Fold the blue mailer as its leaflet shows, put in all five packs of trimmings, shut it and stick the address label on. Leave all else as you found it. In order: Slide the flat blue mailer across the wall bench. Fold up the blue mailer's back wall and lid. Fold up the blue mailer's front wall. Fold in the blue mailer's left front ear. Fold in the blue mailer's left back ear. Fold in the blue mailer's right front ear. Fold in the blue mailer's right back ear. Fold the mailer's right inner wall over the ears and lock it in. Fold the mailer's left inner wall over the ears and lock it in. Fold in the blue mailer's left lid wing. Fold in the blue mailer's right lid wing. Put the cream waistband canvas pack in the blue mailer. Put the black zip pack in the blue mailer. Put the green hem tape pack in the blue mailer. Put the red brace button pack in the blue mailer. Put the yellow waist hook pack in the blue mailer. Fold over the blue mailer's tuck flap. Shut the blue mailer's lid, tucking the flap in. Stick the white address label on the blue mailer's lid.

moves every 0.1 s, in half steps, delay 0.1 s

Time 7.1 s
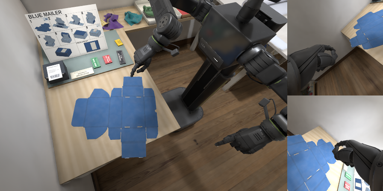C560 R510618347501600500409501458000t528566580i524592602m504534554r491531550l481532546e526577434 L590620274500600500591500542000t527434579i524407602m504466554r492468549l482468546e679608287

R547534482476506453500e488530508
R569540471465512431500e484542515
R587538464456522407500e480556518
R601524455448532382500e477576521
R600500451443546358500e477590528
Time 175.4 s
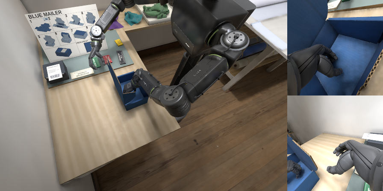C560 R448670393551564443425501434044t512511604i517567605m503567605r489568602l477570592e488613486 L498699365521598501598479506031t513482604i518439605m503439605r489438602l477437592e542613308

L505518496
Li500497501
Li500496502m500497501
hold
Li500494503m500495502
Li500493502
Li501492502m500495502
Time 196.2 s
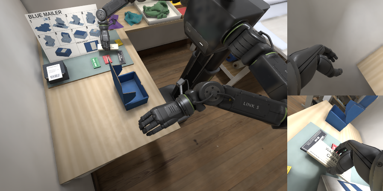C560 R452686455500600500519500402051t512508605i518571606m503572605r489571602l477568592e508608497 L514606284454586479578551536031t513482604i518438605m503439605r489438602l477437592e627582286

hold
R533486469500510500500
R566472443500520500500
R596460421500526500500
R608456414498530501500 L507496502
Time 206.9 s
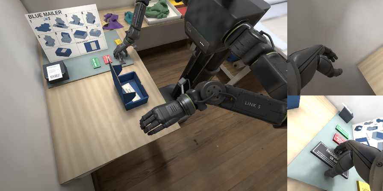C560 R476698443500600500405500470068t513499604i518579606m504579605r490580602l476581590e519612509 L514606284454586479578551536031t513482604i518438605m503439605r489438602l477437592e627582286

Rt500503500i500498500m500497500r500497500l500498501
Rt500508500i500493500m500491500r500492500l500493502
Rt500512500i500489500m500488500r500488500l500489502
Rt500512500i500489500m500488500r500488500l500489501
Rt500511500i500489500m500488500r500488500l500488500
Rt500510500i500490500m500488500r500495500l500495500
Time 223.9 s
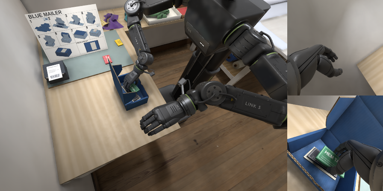C560 R499685366500600500421500439045t511509604i517566605m503567605r489567602l477563592e498614451 L515606283454586479578551536031t513482604i518438605m503439605r489438602l477437592e627582286

R498550501
R501528502
R502520501t501515499i500491499m500497500
Rt500505500i500497500m500499500r500499500
Rt500499500i500501500m500501500r500501500l500501500
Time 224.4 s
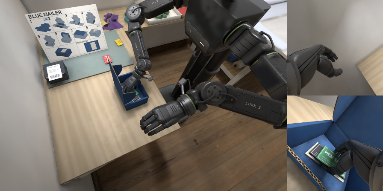C560 R499695366500600500421500438045t511509604i517566605m503567605r489567602l477563592e501619448 L515606284454586479578551536031t513482604i518438605m503439605r489438602l477437592e627582286

Rt500499500i500501500r500502500l500502500
Rt500499500i500502500m500502500r500502500l500503500
Rt500498500i500502500m500503500r500503500l500503500
Rt500495500i500507500m500506500r500506500l500507500
R501500502t501494500i500509500m500508500r500508500l500513499
Rt501496500
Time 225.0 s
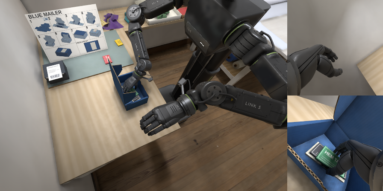C560 R499695366500600500421500438056t511503604i517572605m503572605r489572602l477570592e501620448 L515606283454586479578551536031t513482604i518438605m503439605r489438602l477437592e627582286

Rt501499500
hold
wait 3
R503462503
R506426507e481460512
R516400512e476448518
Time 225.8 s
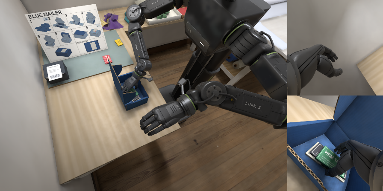C560 R499694366500600500421500438063t512501604i518577605m503577605r489577602l477578590e501620448 L515606283454586479578551536031t513482604i518438605m503439605r489438602l477437592e627582286

R523396522t500499500i500501500m501501500r500502500l500501500e477446521
R523414558500504500500e481456549
R518438595502508499500t500499500i500502500m500502500r500502500l500502499e487464581
R507458623502512499500t500499500i500501500e495472608
R496470633501514498500t500499500i500501500m500502500r500501500e504474620
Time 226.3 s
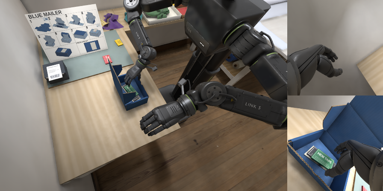C560 R502676373499600499420499440065t512500604i518578605m504578605r489579602l477579590e497610457 L515606283454586479578551536031t513482604i518438605m503439605r489438602l477437592e627582286

R471484628499514498500t500499500i500501500e514474623
R446496618500512500500t500499500r500502500l499503499e521470619
R421508605502510499500t500499500i500501500e525472605
R405518595502508499500t500499500i500501500m500501500l499504499e526474588
R399524589502508499500i500501500e526478574
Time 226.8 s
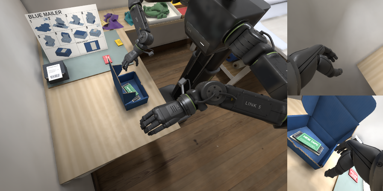C560 R495673399500600499415499447069t512499604i518580605m504580605r489581602l477580590e499604482 L515606284454586479578551536031t513482604i518438605m503439605r489438602l477437592e627582286

R397526587500508500500t500499500i500501500m500502500r500501500e525480563
R397526587500508500500e524484551
R394528586500508500500t500499500i500501500l500502499e521490542
R394528584501508502500e515490529
R391528583501508502500t500499500i500501500m500501500r500501500l500503499e510492520
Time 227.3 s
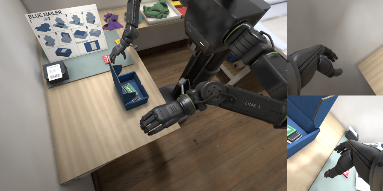C560 R473678417501600500412501452072t512497604i518581605m504582605r489582602l477580590e505600495 L515606284454586479578551536031t513482604i518438605m503439605r489438602l477437592e627582286

R393528582499508502500e505496509
R402526577499508502500e501498502
R431518556
R465508531501504502500
hold
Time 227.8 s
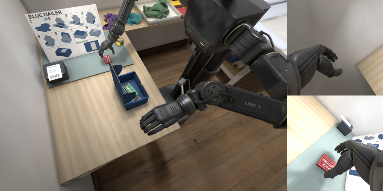C560 R452685433500600499410500457074t512496604i518582605m503582605r489583602l477583588e506599498 L514606284454586479578551536031t513482604i518438605m503439605r489438602l477437592e627582286

hold
hold
hold
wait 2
R504498499
hold
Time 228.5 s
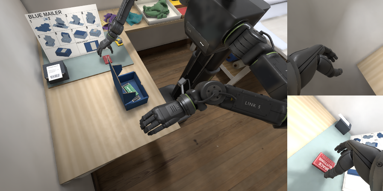C560 R451685434500600500410500457074t512496604i518582605m503582605r489583602l477583588e506599498 L514606284454586479578551536031t513482604i518438605m503439605r489438602l477437592e627582286

hold
hold
R502520499
R502542499
R502558499500502500500
R500560500
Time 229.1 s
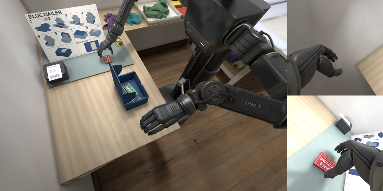C560 R451688434500600500410500457074t512496604i518582605m503582605r489583602l477583588e506601497 L515606284454586479578551536031t513482604i518438605m503439605r489438602l477437592e627582286

R501548502
R502534501
R502522501
R502516501
R502512501
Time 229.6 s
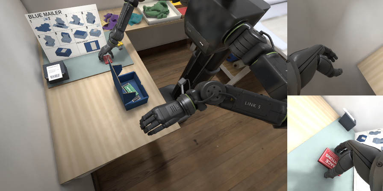C560 R451697434500600500409500458074t512496604i518582605m503582605r489583602l477583588e505607493 L514606284454586479578551536031t513482604i518438605m503439605r489438602l477437592e627582286

hold
R502504501
Rt500503500i500497500m500496501r500497500l500499500
Rt500509500i500492500m500490501r500491500l500495502
Rt500513500i500488500m500487501r500488500l500493503
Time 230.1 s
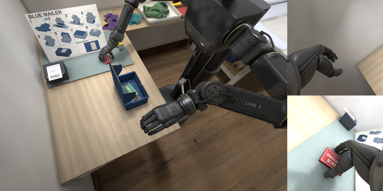C560 R451698434499600500409499458073t512497604i518582605m503582604r489582602l477583588e505608493 L515606284454586479578551536031t513482604i518438605m503439605r489438602l477437592e627582286

Rt500513501i500489500r500488500l500491503
R503504503t501513500i500489500m500488500r500488500l500487502
Rt501512500i500495500m500488500r500495500l500488500
Rt501499500i500500499m500488500r501500500l500496500
Rt501502500i500498500m501500500r501499500l500499500
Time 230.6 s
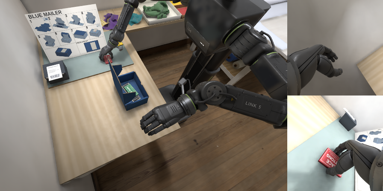C560 R451698434499600500409499458052t512506605i518567606m503573605r489566602l477567592e505607493 L515606284454586479578551536031t513482604i518438605m503439605r489438602l477437592e627582286

Rt501509500i500493500m501500500l500501500
Rt501518499i500490499m500499500
Rt501520498i500489498m500497499r500498500
Ri500488498m500496499l500499500
Rt501519498m500495500r500497499
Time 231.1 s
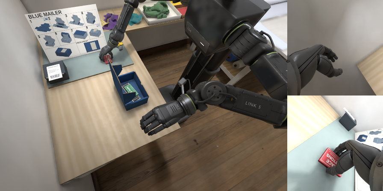C560 R451698434500600500409499458050t512507605i518567605m503572605r490567602l477566592e505607493 L515606284454586479578551536031t513482604i518438605m503439605r489438602l477437592e627582286

R501498502i499487498m500496500l500498500
R502482501t501520497l500498500
R502456501
R502424501e501454523
R521418487500498500500
